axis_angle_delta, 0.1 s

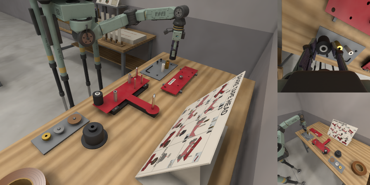R 622 427 100, 0 0 -100, 56 -83 0, 42. Base. Camera 1178 -444 522, -56 56 -61, 68 73 5

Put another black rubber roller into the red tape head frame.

position: 0.1 -0.7 3.9; gripper: 3.0
